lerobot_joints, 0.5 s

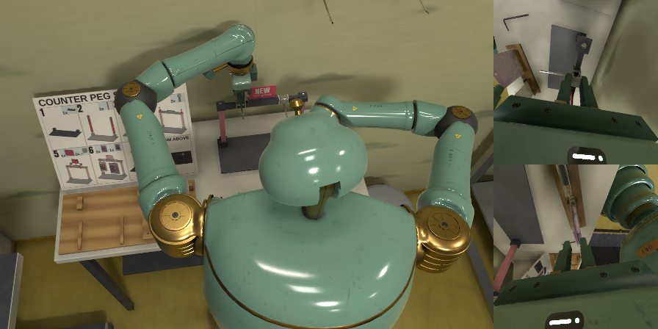R joints 89 25 -95 112 -108 80 -59, 346 5 174, -20 31 -93, -86 -51 1, 18. L joints 98 31 -91 85 128 -110 11, 530 159 240, 0 0 -100, 98 19 0, 16. Torso joints 371. Base. Camera -277 90 1232, 51 3 -86, 6 -100 0
{"right_j1.pos": 88.7, "right_j2.pos": 24.8, "right_j3.pos": -94.6, "right_j4.pos": 112.2, "right_j5.pos": -108.5, "right_j6.pos": 80.2, "right_j7.pos": -58.6, "right_grip.pos": 16, "left_j1.pos": 98.2, "left_j2.pos": 30.7, "left_j3.pos": -91.0, "left_j4.pos": 84.9, "left_j5.pos": 127.8, "left_j6.pos": -110.3, "left_j7.pos": 10.8, "left_grip.pos": 15, "t1.pos": 371.2, "forward.pos": 0.0, "left.pos": 0.0, "turn_left.pos": 0.0}

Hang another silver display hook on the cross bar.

{"right_j1.pos": 88.7, "right_j2.pos": 24.8, "right_j3.pos": -94.6, "right_j4.pos": 112.2, "right_j5.pos": -108.5, "right_j6.pos": 80.2, "right_j7.pos": -58.7, "right_grip.pos": 16, "left_j1.pos": 96.9, "left_j2.pos": 30.6, "left_j3.pos": -91.0, "left_j4.pos": 84.9, "left_j5.pos": 126.3, "left_j6.pos": -109.3, "left_j7.pos": 10.3, "left_grip.pos": 0, "t1.pos": 371.2, "forward.pos": -0.1, "left.pos": 0.1, "turn_left.pos": 0.0}
